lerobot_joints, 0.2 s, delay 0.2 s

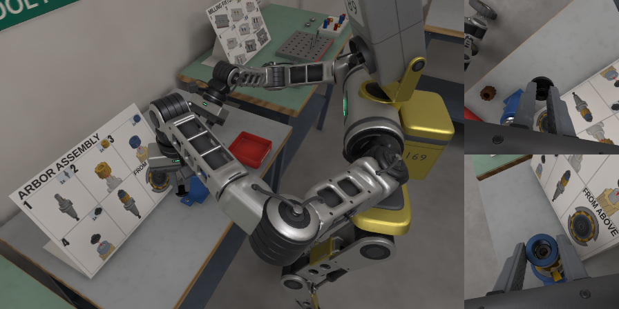R joints 66 15 -55 94 -117 74 4, 508 76 1027, 33 61 -72, 88 -47 0, 38. L joints 114 54 -98 92 -76 100 152, 460 290 1078, 0 0 -100, 92 39 0, 15. Torso joints 404. Base. Camera 241 727 1642, 16 -70 -70, -97 -23 1
{"right_j1.pos": 66.3, "right_j2.pos": 14.5, "right_j3.pos": -55.3, "right_j4.pos": 94.5, "right_j5.pos": -117.2, "right_j6.pos": 74.5, "right_j7.pos": 4.3, "right_grip.pos": 35, "left_j1.pos": 113.5, "left_j2.pos": 54.1, "left_j3.pos": -98.4, "left_j4.pos": 92.4, "left_j5.pos": -75.8, "left_j6.pos": 99.9, "left_j7.pos": 151.6, "left_grip.pos": 14, "t1.pos": 404.3, "forward.pos": 0.0, "left.pos": 0.0, "turn_left.pos": 0.0}

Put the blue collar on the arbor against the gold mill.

{"right_j1.pos": 65.2, "right_j2.pos": 14.7, "right_j3.pos": -55.9, "right_j4.pos": 94.3, "right_j5.pos": -117.7, "right_j6.pos": 73.5, "right_j7.pos": 3.8, "right_grip.pos": 22, "left_j1.pos": 113.6, "left_j2.pos": 54.1, "left_j3.pos": -98.3, "left_j4.pos": 92.4, "left_j5.pos": -75.8, "left_j6.pos": 99.9, "left_j7.pos": 151.6, "left_grip.pos": 0, "t1.pos": 404.3, "forward.pos": 0.0, "left.pos": 0.0, "turn_left.pos": 0.0}
